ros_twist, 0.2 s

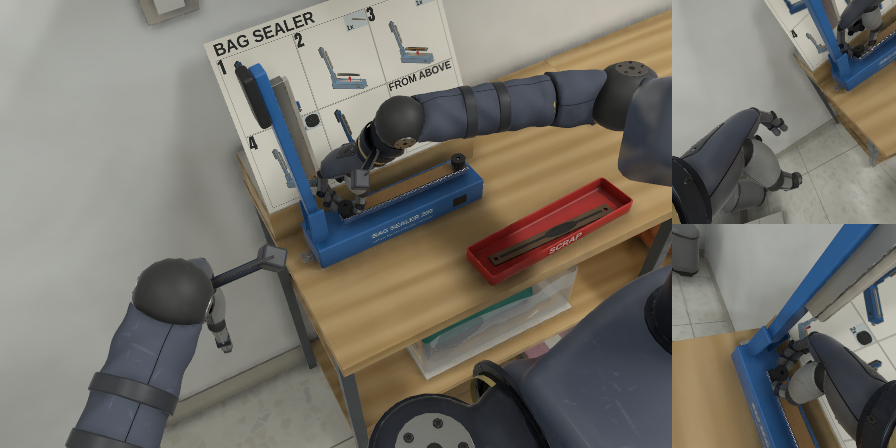R 580 96 88, 0 -1 -100, 78 63 -1, 24, tips 14 28 124, 24 67 125, 7 67 125, -9 40 62, -21 39 57. L 398 357 184, 0 0 -100, -100 0 0, 70, tips 15 -5 124, 24 -89 125, 7 -89 125, -10 -40 66, -21 -39 60. Base. Camera -74 310 810, 64 -19 -74, -41 -90 -12

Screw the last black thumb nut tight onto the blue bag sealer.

right_twist: {linear: {x: 0.001, y: -0.003, z: -0.001}, angular: {x: 0.02, y: -0.01, z: 0.63}}
right_gripper: {position: 0.019}
right_thumb: {thumb_x: 0.000, thumb_y: 0.000, thumb_z: 0.000}
right_index: {index_x: 0.000, index_y: 0.000, index_z: 0.000}
right_middle: {middle_x: 0.000, middle_y: 0.000, middle_z: 0.000}
right_ring: {ring_x: 0.000, ring_y: 0.000, ring_z: 0.000}
right_little: {little_x: 0.000, little_y: 0.000, little_z: 0.000}
left_twist: {linear: {x: 0.000, y: 0.000, z: 0.000}, angular: {x: 0.00, y: 0.00, z: 0.00}}
left_gripper: {position: 0.070}
left_thumb: {thumb_x: 0.000, thumb_y: 0.000, thumb_z: 0.000}
left_index: {index_x: 0.000, index_y: 0.000, index_z: 0.000}
left_middle: {middle_x: 0.000, middle_y: 0.000, middle_z: 0.000}
left_ring: {ring_x: 0.000, ring_y: 0.000, ring_z: 0.000}
left_little: {little_x: 0.000, little_y: 0.000, little_z: 0.000}
cmd_vel: {linear: {x: 0.000, y: 0.000}, angular: {z: 0.00}}
